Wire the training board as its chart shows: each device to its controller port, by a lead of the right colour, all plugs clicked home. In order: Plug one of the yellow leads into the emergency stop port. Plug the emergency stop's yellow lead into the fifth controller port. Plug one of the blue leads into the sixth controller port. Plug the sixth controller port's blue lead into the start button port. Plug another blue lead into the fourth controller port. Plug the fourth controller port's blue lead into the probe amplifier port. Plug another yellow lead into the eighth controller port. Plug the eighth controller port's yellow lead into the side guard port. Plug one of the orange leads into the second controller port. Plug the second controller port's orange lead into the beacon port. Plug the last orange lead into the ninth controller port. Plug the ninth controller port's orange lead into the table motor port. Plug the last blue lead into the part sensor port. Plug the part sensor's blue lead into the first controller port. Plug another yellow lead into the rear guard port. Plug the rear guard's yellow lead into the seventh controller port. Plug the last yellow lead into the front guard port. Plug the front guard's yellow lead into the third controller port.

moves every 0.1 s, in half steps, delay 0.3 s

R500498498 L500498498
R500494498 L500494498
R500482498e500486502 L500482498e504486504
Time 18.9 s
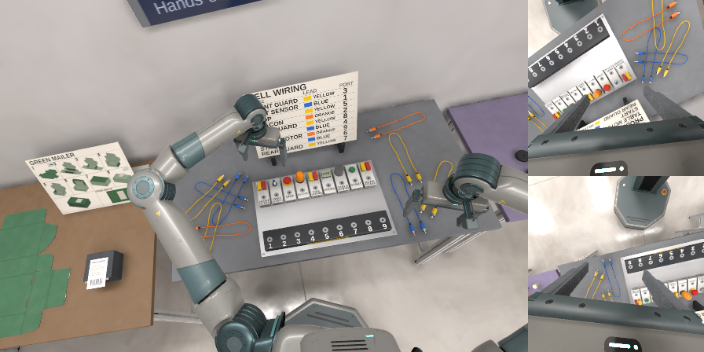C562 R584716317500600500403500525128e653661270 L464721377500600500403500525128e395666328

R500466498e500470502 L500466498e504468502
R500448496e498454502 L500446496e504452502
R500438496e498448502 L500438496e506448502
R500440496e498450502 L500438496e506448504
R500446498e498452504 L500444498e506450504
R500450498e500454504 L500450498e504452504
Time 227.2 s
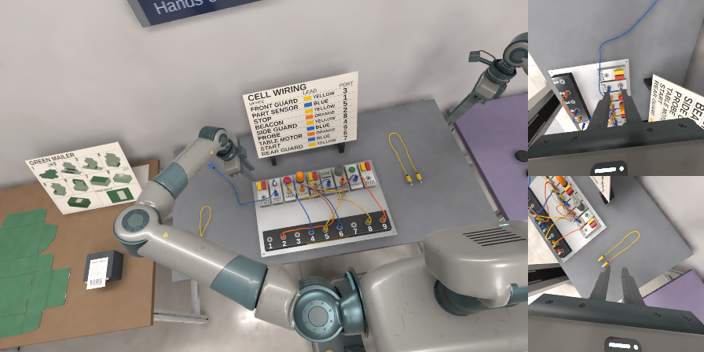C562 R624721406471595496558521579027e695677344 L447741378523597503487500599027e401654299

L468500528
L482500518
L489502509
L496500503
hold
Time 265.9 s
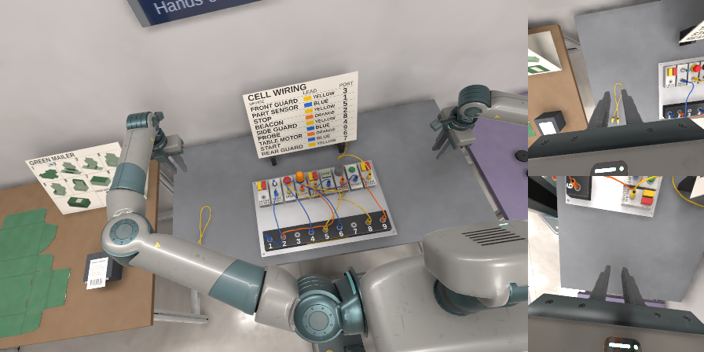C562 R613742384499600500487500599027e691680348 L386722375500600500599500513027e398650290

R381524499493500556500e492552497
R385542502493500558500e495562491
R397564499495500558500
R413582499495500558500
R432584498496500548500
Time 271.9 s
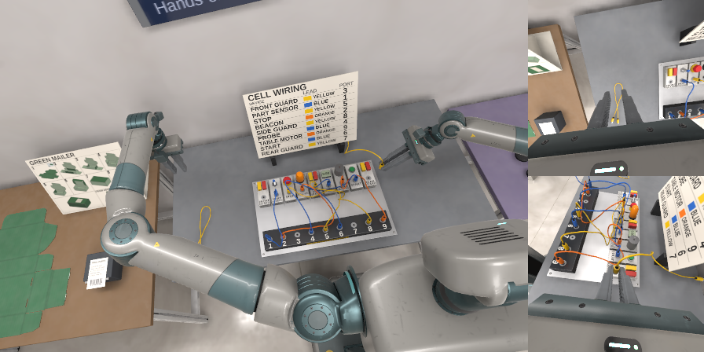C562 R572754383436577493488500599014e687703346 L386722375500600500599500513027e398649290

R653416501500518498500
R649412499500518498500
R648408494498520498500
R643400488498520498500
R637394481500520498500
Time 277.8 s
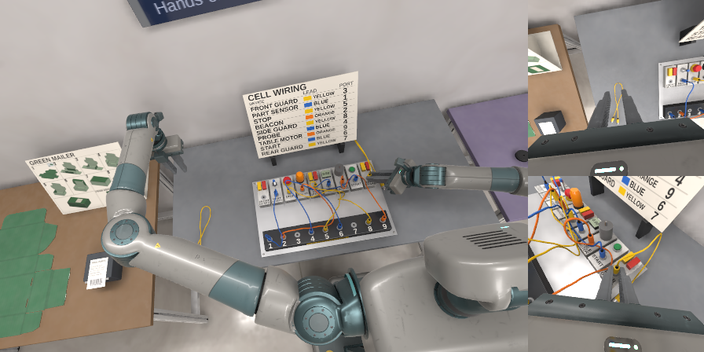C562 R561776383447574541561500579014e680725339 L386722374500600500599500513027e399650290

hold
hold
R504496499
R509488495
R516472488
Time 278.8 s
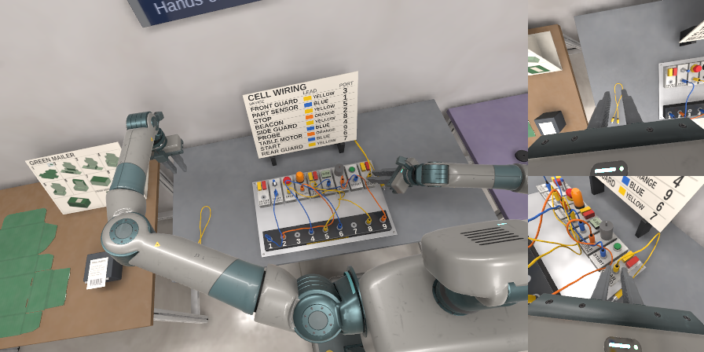C562 R563772381448576540561500579024e682723339 L386722375500600500599500513027e399650290

R520394484450514496500e487410555
R517416490436520492500
R515432506431522487500
R514460534430524483500
R514492552428526479500
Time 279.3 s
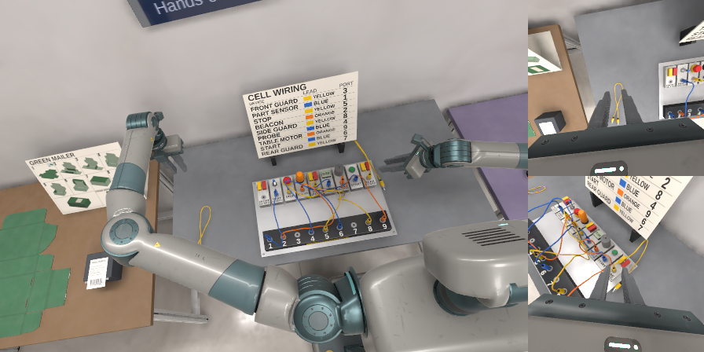C562 R569747379451581531565511576027e686705346 L386722375500600500599500513027e399650290

R513526556431528475500
R512548548433528471500
R510564535437528468500
R509572525440528462500
R508578515443526459500
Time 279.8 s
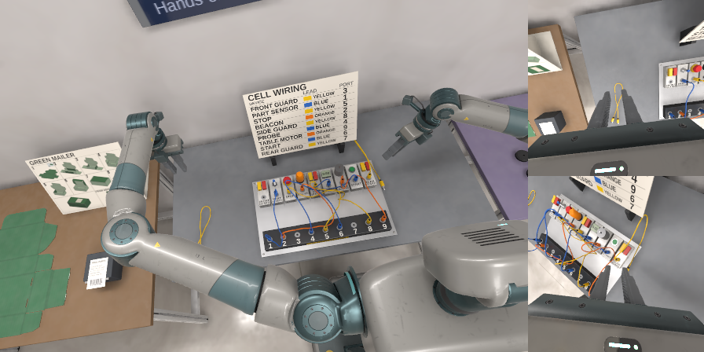C562 R572741386464593493579535550027e674695359 L386722375500600500599500513027e399650290

R507580509445526455500
R506582501448524451500e368516538
R505582493452522450500e365500535
R504580486461516457500e382496524
R504574480474512467500
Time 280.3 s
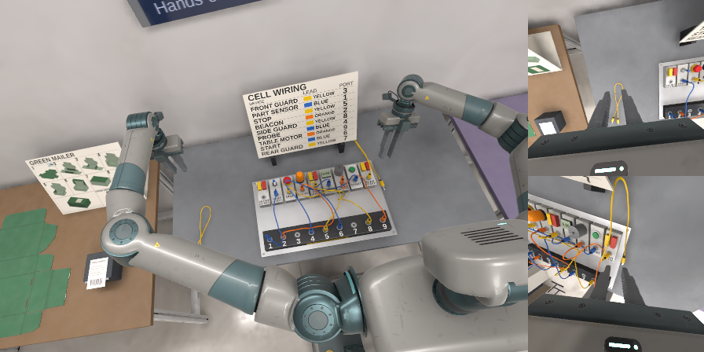C562 R573756392483588455595527517027e652699369 L386722375500600500599500513027e398650290

R507558479
R505542478
R506526485
R503514488
R501506492500500500500
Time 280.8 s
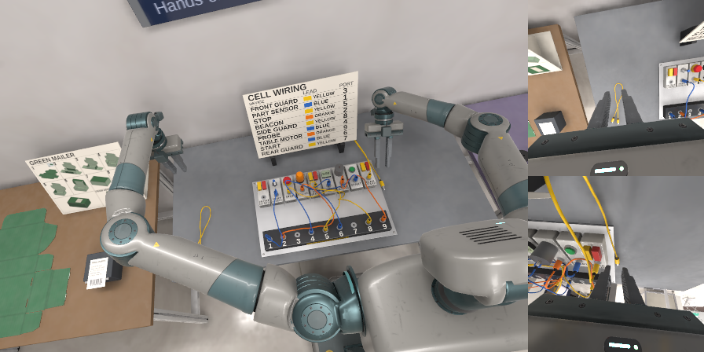C562 R574772389500574433600501501027e630701373 L386722375500600500599500513027e398650290

hold
hold
hold
hold
R505500493
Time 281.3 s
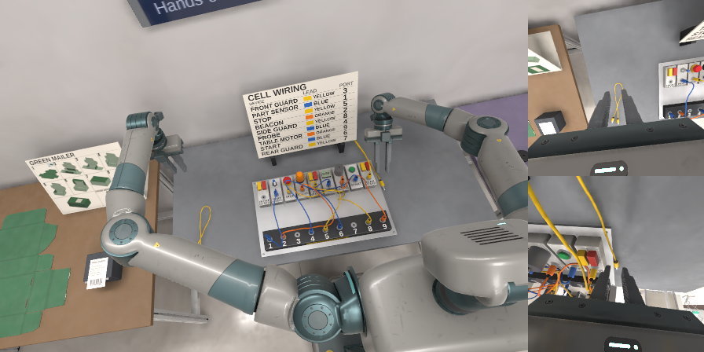C562 R574776387501574433600500501027e631703373 L386722375500600500599500513027e398650290

R506502487
R505504478
R505508472
R504512470
R504518470
R504522470
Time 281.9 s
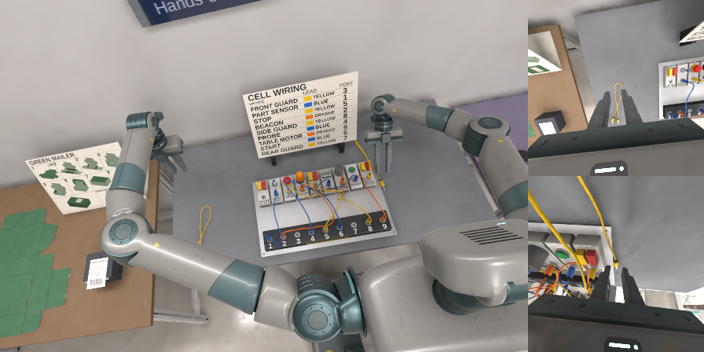C562 R574777386501574433600500501027e632703372 L386722375500600500599500513027e398650290

R502526470
R501524474
R503520478
R504514486
R507510493
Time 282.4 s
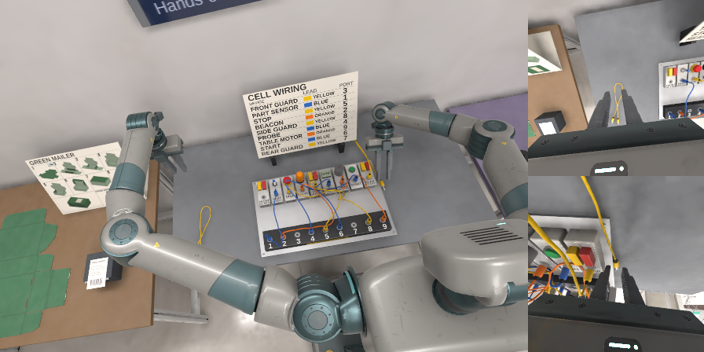C562 R575781380501574433600500501027e636706371 L386722375500600500599500513027e398650290

R515504496
R522500499
R524498499
R522500499
R514508498
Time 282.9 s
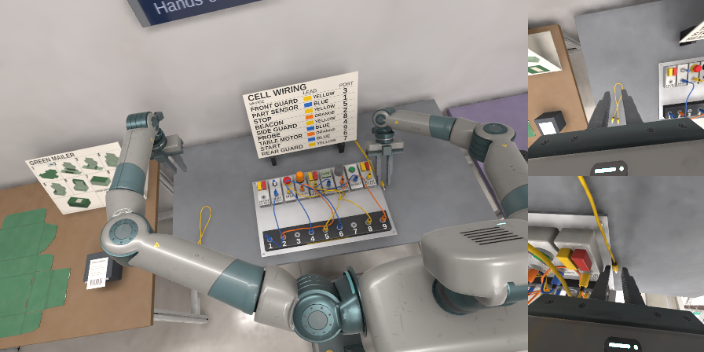C562 R575784377501574433600500501027e637708370 L386722375500600500599500513027e398650290

R508516497
R502516498
hold
hold
R500504498502500500474
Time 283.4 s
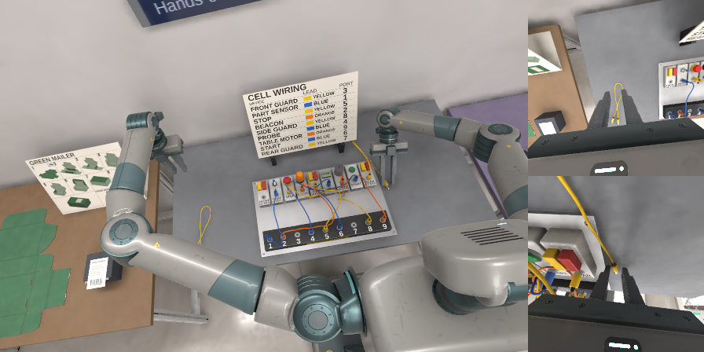C562 R579785377501574433600500501027e640708369 L386722375500600500599500513027e398650290

hold
hold
hold
hold
hold
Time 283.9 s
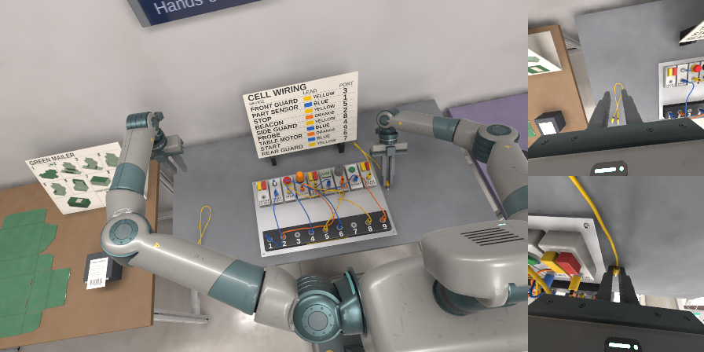C562 R579786377501574433600500501014e640709369 L386722375500600500599500513027e398650290

R500490496
R500472496
R499438494501498506500
R497410494502494514500
R495400489508484533500
R490402485514476550500
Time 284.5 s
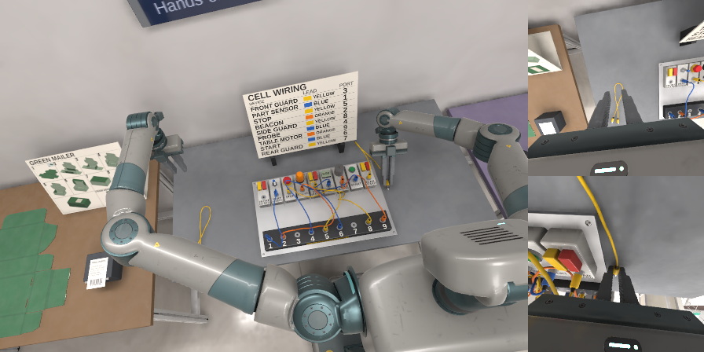C562 R579784377501575433600500501014e640708369 L386722375500600500599500513027e398650290

R485412478519470561500
R479420471522466563500
R472430462524464564500
R466440453527464562500
R458450446531464560500
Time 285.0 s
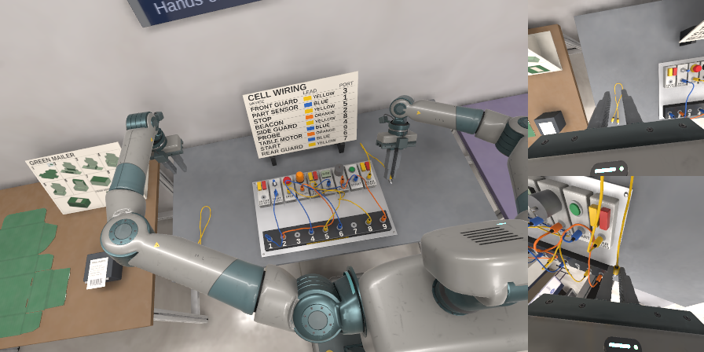C562 R576764375488579440594528517014e653701368 L386722375500600500599500513027e398650290

R455458442533464561500
R453464440537464559500
R453468440539464555500
R451470437544464554500
R450474435546464550500
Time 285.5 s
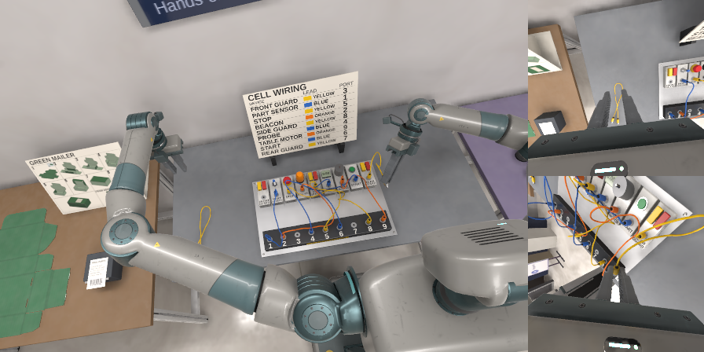C562 R568753365466581452565557550014e667701361 L386722375500600500599500513027e398650290

R450474435548464548500
R449476437551466547500
R449476441553466545500e515526478
R446480447555468541500e506528483
R442490465560468540500e494534487
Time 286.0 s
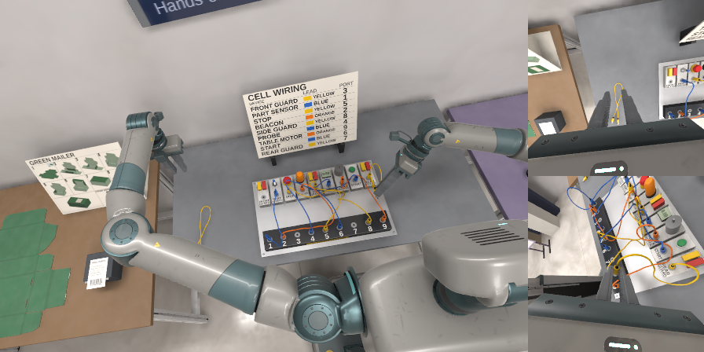C562 R557748351447579468526551582014e674706355 L386722375500600500599500513027e398650290

R438508476558470535500e486548486
R450548467551474531500e488568468
R464584449539482523500e497586447
R481608445525490513500e504588438
R490606454e501574446
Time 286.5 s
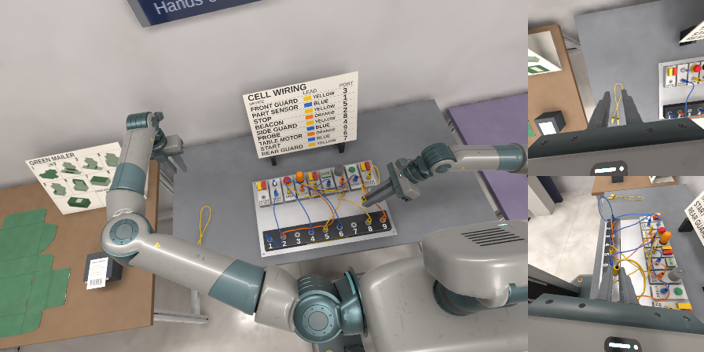C562 R544746343431571485494515599014e675713351 L386722375500600500599500513027e399650290

R495584475
R498558488502500500500
R499534496
R500518498
hold
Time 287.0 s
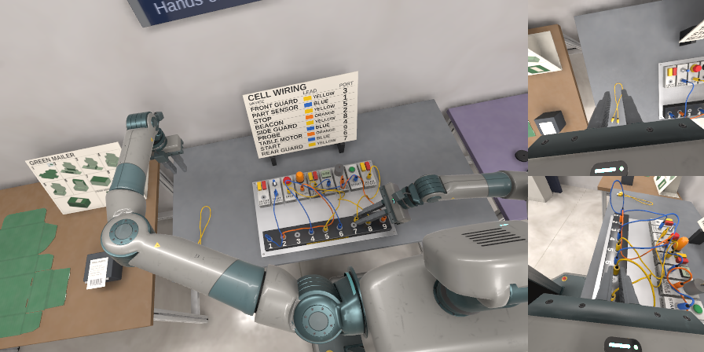C562 R540766335426567490487500599014e674729341 L386722374500600500599500513027e398649290

hold
hold
R502506498
R502512498
R502516498
R504516499
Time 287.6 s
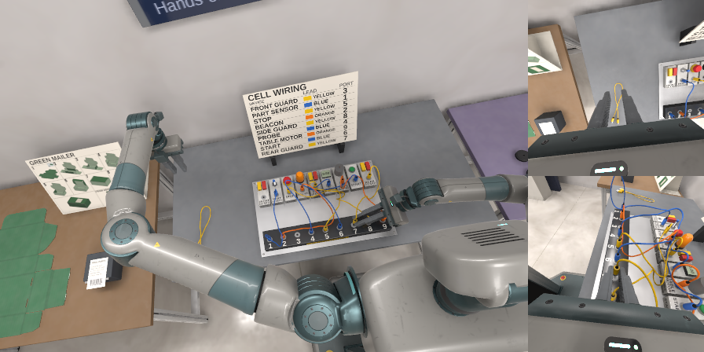C562 R540769335426567490487500599014e674732339 L386722375500600500599500513027e399649290

R504520499
R504524497
R502530496
R504532497
R502530496
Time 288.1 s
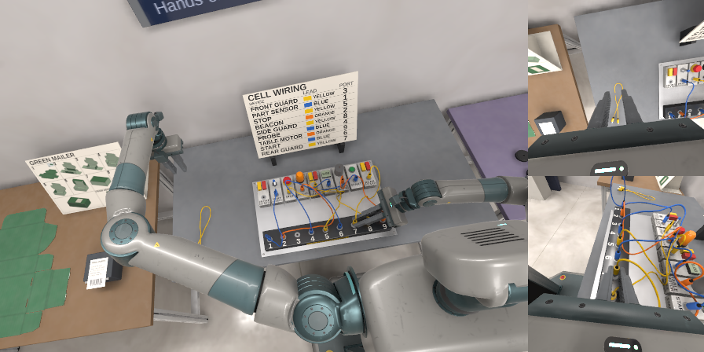C562 R540773335426567490487500599014e674733338 L386722375500600500599500513027e399649290

R502526496
hold
hold
R504510499 L501506490e495518495
R504504499499500494510 L503518478498500500500e491524489
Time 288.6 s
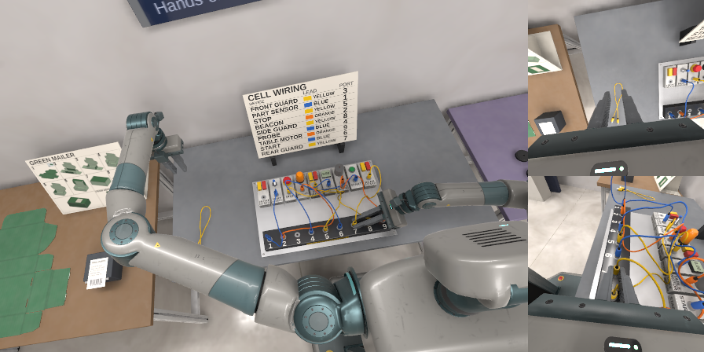C562 R540775335425565490487499599014e675734335 L386722375500600500599500513027e399649290

R504502499 L503538456490500501500e490530487
R500494498 L504554438480502499500
L506570422468504500500
R504494499 L505582410458506499500
R510488499 L506590404452508498500
R522474503 L504592402448508498500
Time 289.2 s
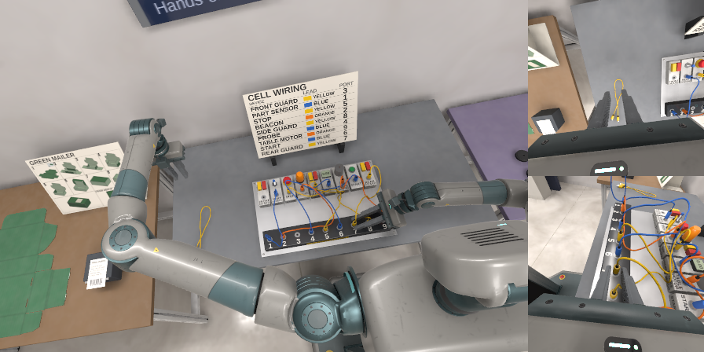C562 R540776335426567490487500599024e674734336 L386727369500600495599501513027e397654288

R537448509e535454510 L506590402448508498500
R548418518e546432518 L506590402448506498500
R549384542e544406536 L506590402450506498500e518560553
R548362568498502500503e537390545 L504590402450506496500
R550356583493506493500 L504590402450506496500
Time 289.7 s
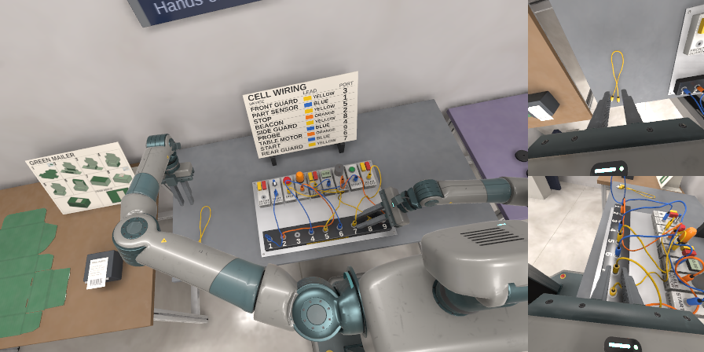C562 R543772335427567490487500599024e677731337 L387747350500592462600502507027e398660294

R561364580488512486500 L504586406452506496500
R581390561484518480500 L505576414464504498500
R601418543483522478500 L503564424476504497500
R613442534481524475500 L503546440
R614452540481526475500 L503530456
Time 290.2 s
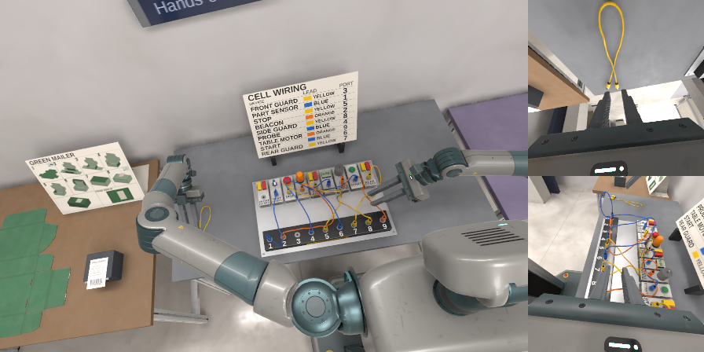C562 R554746349429570491490503599027e685709345 L387766329500572431600501502027e402674304

R609458560481526473500e537434480 L501516474
R607462578483528474500e528438485 L500508488
R606462590485528474500
R607462594485528474500 L502500498
R609460596487528474500
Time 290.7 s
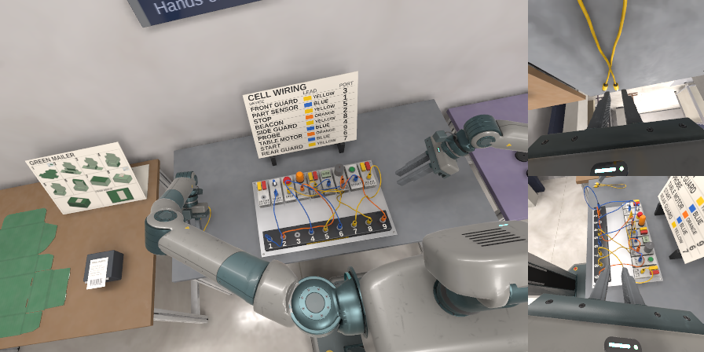C562 R576731359440580492510517598027e696692340 L388776317500564423600500500027e402680303

R607460598487530474500
R607460598489530474500
R607460598489532474500
R606462600491530475500
R604468600493528475500
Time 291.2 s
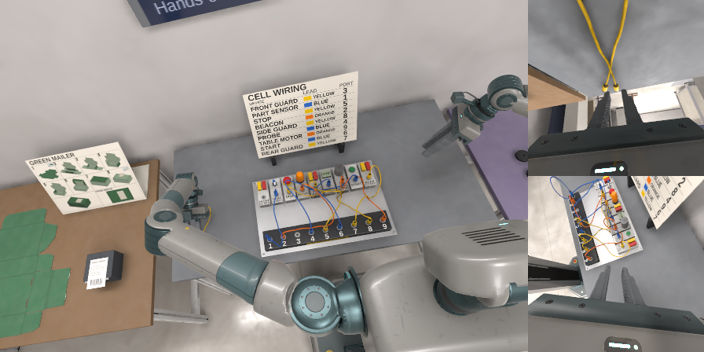C562 R598723379454589494533523591027e700681339 L388777317500564423600500500027e402680303

R588490588496520481500
R570514571500512488500
R539532545501506494500
R517536524e493504507
R501526508e493504507
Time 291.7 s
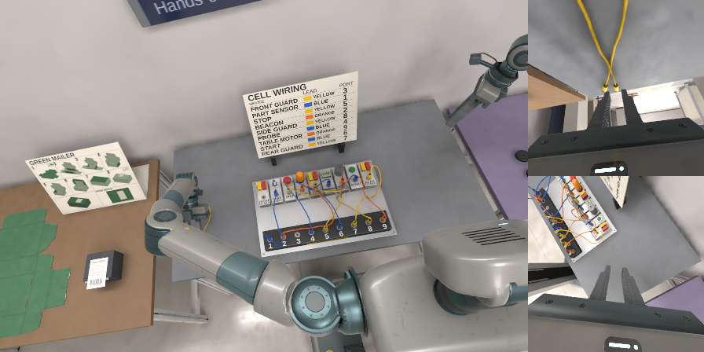C562 R620716400468595495555523580027e697675343 L388777317500564423600500500027e402680303

R498516502
hold
hold
hold
hold
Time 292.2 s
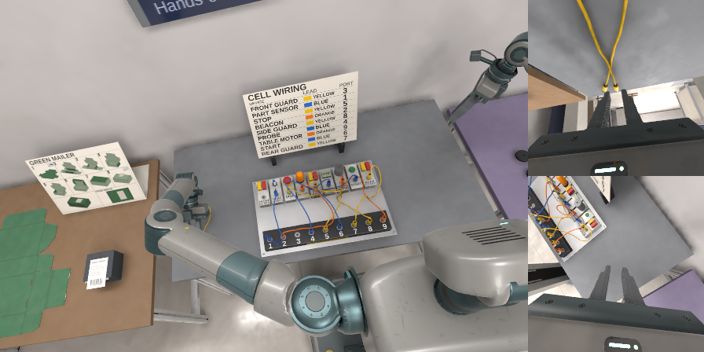C562 R624721406470595496558521579027e696676344 L388777317500564424600500500027e402680303

hold
L500498498
R500500496
L498498498
hold
L500498498
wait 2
L504510484500498500495
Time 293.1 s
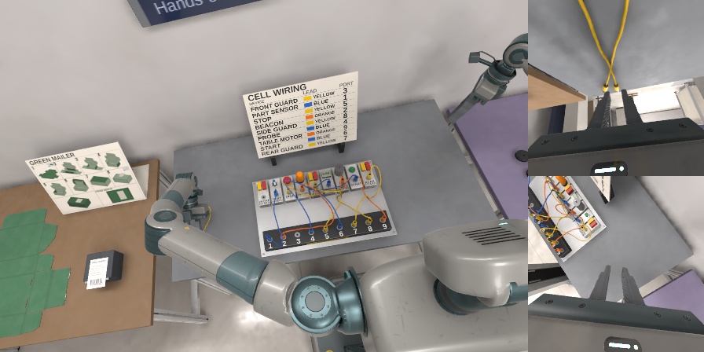C562 R624722406471596496558521579027e696677344 L387777317500564423600500500027e402680303

L506522468e492524481
L506534452
L505538446
L502534452
L502528464
L503518478
